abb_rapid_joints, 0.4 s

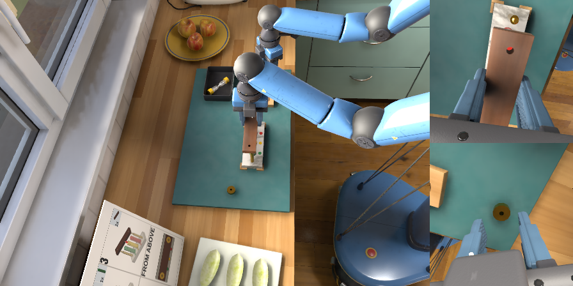R joints 0 30 65 0 -95 -40, 612 -212 68, 0 0 -100, 64 -77 0, 42. L joints -14 34 75 0 -109 112, 611 86 164, 0 1 -100, -99 -15 0, 37. Torso joints 843. Camera 457 695 1066, 23 -48 -85, -96 -26 -11
T_ROB_R: MoveAbsJ [-0.4,29.9,65.2,0.1,-95.1,-39.5], vmax, fine, tool0;
T_ROB_R: g_MoveTo 41.9;
T_ROB_L: MoveAbsJ [-13.8,34.1,75.2,-0.3,-109.3,112.2], vmax, fine, tool0;
T_ROB_L: g_MoveTo 37.4;
Set_torso [843.1];

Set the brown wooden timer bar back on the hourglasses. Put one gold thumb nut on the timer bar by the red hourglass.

T_ROB_R: MoveAbsJ [-0.3,29.9,65.0,0.0,-94.8,-39.9], vmax, fine, tool0;
T_ROB_L: MoveAbsJ [-16.3,35.0,71.3,-0.2,-106.2,114.7], vmax, fine, tool0;
T_ROB_L: g_MoveTo 32.1;
